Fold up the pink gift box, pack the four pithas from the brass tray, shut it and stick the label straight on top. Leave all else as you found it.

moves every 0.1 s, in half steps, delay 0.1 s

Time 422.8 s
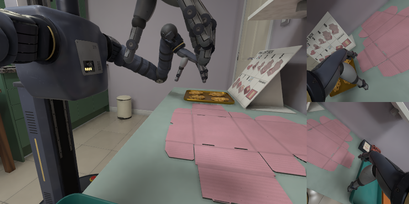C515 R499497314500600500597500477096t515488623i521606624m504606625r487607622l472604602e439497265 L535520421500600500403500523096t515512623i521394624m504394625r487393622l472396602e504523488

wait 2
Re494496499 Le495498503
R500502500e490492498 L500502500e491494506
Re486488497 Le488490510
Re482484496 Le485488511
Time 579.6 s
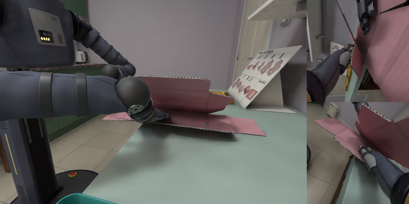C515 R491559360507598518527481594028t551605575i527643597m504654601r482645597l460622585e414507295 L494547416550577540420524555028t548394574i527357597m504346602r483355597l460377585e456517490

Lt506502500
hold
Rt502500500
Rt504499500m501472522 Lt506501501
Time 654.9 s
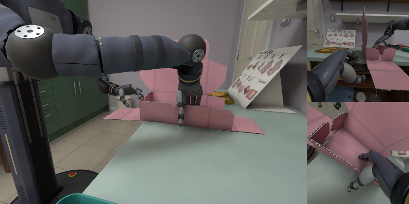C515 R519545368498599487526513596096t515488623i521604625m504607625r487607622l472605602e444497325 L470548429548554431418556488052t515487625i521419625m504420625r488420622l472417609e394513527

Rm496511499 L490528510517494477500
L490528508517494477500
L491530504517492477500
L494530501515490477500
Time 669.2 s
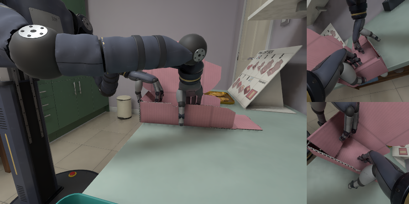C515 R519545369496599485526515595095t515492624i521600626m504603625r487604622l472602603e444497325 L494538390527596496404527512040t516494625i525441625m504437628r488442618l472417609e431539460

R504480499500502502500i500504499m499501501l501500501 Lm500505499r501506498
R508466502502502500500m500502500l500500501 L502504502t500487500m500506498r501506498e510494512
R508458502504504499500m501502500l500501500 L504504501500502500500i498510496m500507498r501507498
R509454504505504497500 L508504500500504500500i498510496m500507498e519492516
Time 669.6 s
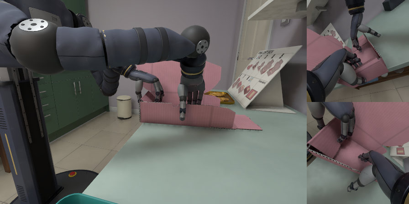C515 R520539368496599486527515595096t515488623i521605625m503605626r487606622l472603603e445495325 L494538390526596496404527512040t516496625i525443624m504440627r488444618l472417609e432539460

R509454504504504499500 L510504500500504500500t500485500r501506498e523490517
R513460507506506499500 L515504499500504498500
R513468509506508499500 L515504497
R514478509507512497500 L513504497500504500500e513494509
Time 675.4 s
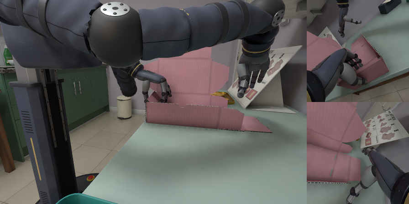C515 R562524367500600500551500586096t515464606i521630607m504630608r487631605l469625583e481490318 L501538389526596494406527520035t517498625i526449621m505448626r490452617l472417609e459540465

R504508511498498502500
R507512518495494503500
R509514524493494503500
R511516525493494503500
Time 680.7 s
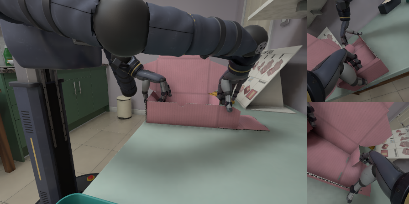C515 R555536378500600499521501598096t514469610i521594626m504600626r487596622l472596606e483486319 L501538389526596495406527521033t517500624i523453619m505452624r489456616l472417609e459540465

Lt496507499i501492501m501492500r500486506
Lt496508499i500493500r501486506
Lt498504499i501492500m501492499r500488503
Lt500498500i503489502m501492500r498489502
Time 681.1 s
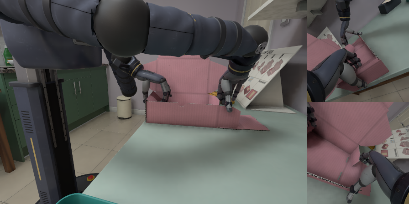C515 R555537378500600499521501598096t515468610i521595626m504600626r487596622l472596607e483486319 L501538389526596495406527520048t513507624i523445620m506444624r489442622l472417609e459540465

Lt501496500i504488503m501490501r497490501
R500502500 Lt501496500i504490502m500487503r498493500
Lt501497500m499484504
Lt501494501m498489504
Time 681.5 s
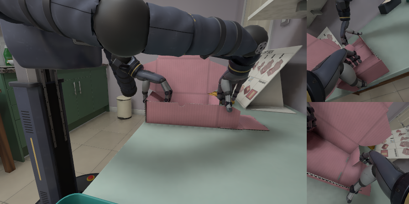C515 R555536378500600499521501598096t515468610i521595626m504600626r487596622l472596607e483486319 L501538389526596494406527521059t514505623i528432623m507430626r486431623l472417609e459540465

Lt501492501i500499501m499498502
Lm500508499
Lt502492500i499501501m501509498
Lt503492500i499503500m501507498
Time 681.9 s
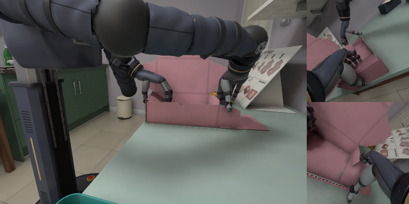C515 R555536378500600499521501598096t514468610i521595626m504600626r487596622l472596607e483486319 L501538389526596494406527521059t515502624i529429624m506427628r486430623l472417609e459540466

Lt503492500i500501500m501509498
L500498500498500498500t503493500m500511498
L500496500499500494500t502495500m500511498
L498496500498500489500t502497500
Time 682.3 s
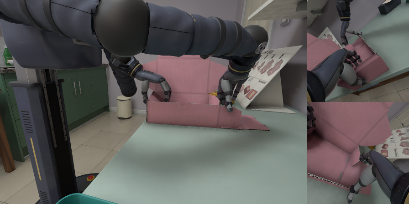C515 R555537378500600499521501598096t514469610i521595626m504600626r487596622l472596607e483486319 L500538389527596494406528521050t518498624i528431624m507436626r486430623l472417609e459540466

L498494500497500485500t501500501m499500500
L498492502495500483500t500502500m498493501
L496492501495500485500
L496496501498500489500t499505500m500490502
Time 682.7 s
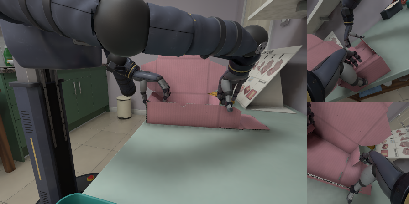C515 R555536378500600499521501598096t514469610i521595626m504600626r487596622l472596607e483486319 L500536389538592492410538520053t519501624i528431624m506435626r486430623l472417609e458540469

L498500500500500492500t499504500m502491501
L500502500499500496500m504493501
Lm503499500
Lt500499500i500500499m500505499
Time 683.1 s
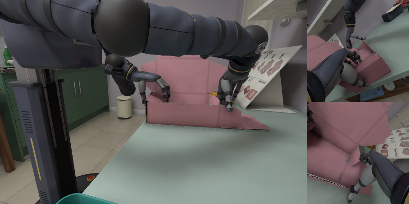C515 R555536378500600499521501598096t514468610i521595626m504600626r487596622l472596607e483486319 L500536389542590491412543520062t518505624i528430624m508425628r486430623l472417609e457540470

Lt500498500m498506499
Li500500498m498505499
Lt500497500i500499500m498507499
L500498500t501496501i500500501m498509499
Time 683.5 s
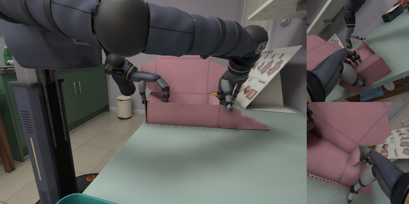C515 R555536378500600499521501598096t514468610i521595626m504600626r487596622l472596607e483486319 L500536389542590491412543520059t518504624i528431622m507430627r486430623l472417609e457540471

L498498500t502493500m498510498
L496498499t502492500m499508498
Lm501504498
Lt501492500m502499499
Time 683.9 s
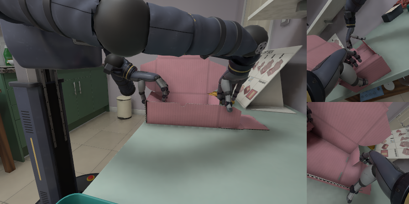C515 R555536378500600499521501598096t514469610i521595626m504600626r487596622l472596607e483486319 L499536389542590491412543520051t520500624i528431623m505438626r486430623l472417609e456540470

Lm504493500
hold
hold
Lt499507500m498500501
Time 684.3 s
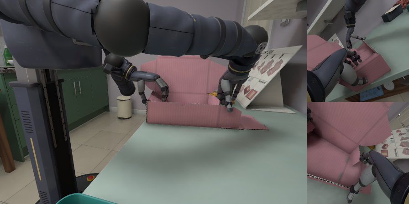C515 R555537378500600499521501598096t514469610i521595626m504600626r487596622l472596607e483486319 L499536389542590491412543520051t520497624i528431623m509432626r486430623l472417609e456540470

Lt498511500m496502502
Lt497513499m496504502
Rt500500501i500499501 Lm496504502
Rt499500500i501516496 Lt500498500m498503500
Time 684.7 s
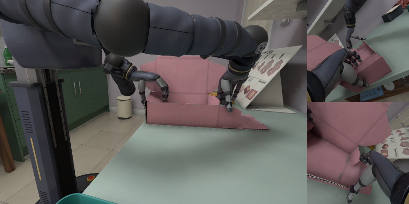C515 R555537378500600499521501598096t514468610i521595626m504600626r487596622l472596607e483486319 L499536389542590491412543519063t518509624i528431623m505433628r486430623l472417609e456540470

Lt501494501m500502499
Rt501501500i502515495 Lm504498498
Ri503515493 Lt501497500m504494498
Ri503514493 Lm505493498
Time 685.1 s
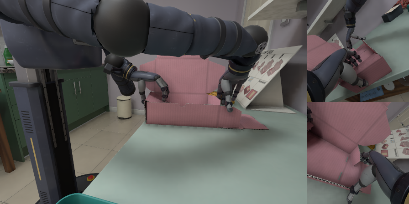C515 R555537378500600499521501598096t514467609i522612622m504600626r487596622l472596607e483486319 L499536389542590491412543520058t519505624i528431623m506433627r486430623l472417609e457540470

Rt500501501i503512493 Lt501495500m505494498
Ri502510493 Lt501492501m503498499
Lt501492501m498503501
Lt501492500i500500499m496505501
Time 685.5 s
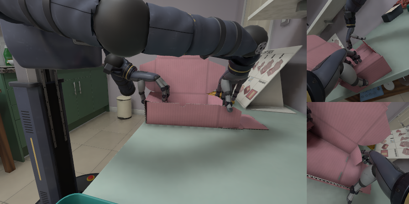C515 R555537378500600499521501598096t513467609i525627613m504600626r487596622l472596607e483486319 L499536389542590491412543520059t519503624i528430624m511427625r486430623l472417609e456540470

Lt501492500m497505501
Lt501492500m498505500
Lm498507500
Lt500496500m498508500
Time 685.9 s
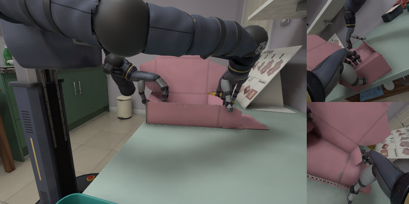C515 R555537378500600499521501598096t513468610i525628612m504600626r487596622l472596607e483486319 L499536389542590491412543520053t520498624i528430623m507432627r486430623l472417609e456540470

Lt500498501i500500501
L502498500499498496500t499500500m500504499
R498502502500496498500 L500498502499496494500t499502500m501499498
R496500501500492498500i501501499 L496500501500496492500
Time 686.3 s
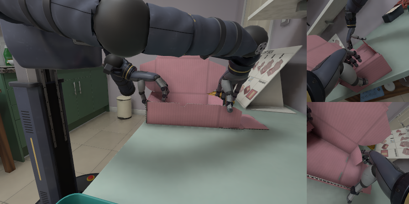C515 R555537378500600499521501598096t514468610i525628612m504600626r487596622l472596607e483486319 L499535389544590491412545519052t520501624i528430623m505437627r486430623l472417609e456540470

R494500501502492500500 L494502501498496489500
R494500501500492500500i501501499 L494502501498496489500t499503500m501495501
R496502501500492500500 L494500501498496491500t498503500m501493503
R496502501500494500500 L496500501497496493500t498502500m501492503
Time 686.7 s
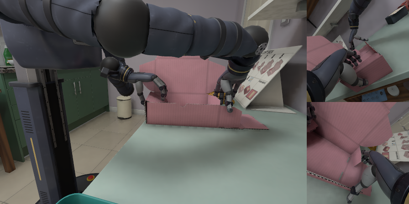C515 R554537378500600500515500599096t514468610i524627613m504600626r487596622l472596607e483486319 L498535389550586491415551515057t519503624i528430624m507433626r486430623l472417609e454541471

R496502499500496500500 L498502502499498494500t499500500
Lt500499500m500500501
L500500502t501496501m500506499
Lt502493501m499506498
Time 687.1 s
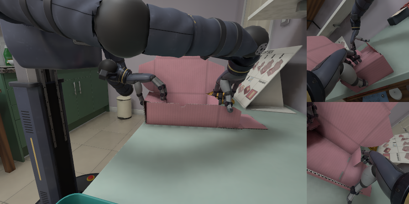C515 R553537378501600500513500599096t513467609i524626613m504600626r487596622l472596607e483486320 L498535389553584491417554514061t518505624i528430624m507427629r486430623l472417609e453541472

R500502500 Lt502492501m499509497
Rt502502501 Lt502493500m499509496
Rt501501501i498491506 Lm499509496
Ri497488507 Lt501493500m499507496
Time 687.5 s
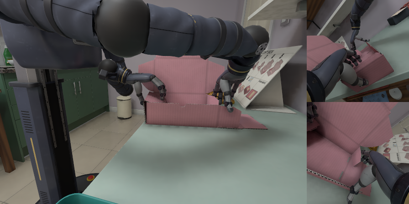C515 R553536378500600500513500599096t513467609i524626614m504600626r487596622l472596607e483486320 L498535390553584491417554514056t520502624i528430624m506434626r486430623l472417609e453541472

Ri498491506 Lt501492500m499503498
Ri501502499 Lm500497501
Rt501500500i503508496
Rt501499499
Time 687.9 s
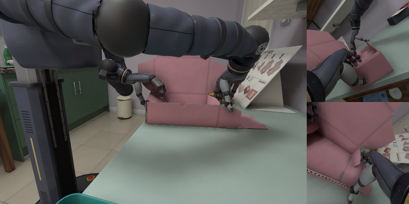C515 R554537378500600500513500599096t512467610i522618619m504600626r487596622l472596607e483486320 L498535390553584491417554514050t521498624i528430624m506435625r486430623l472417609e453541472

Rt500499499i502500500
hold
hold
hold
